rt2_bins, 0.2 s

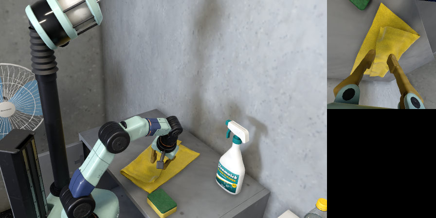R 259 283 82, -20 31 -93, -92 26 29, 31. Camera 365 -579 797, -10 87 -49, 99 15 5

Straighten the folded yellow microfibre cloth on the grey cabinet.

0 134 161 131 148 110 127 175
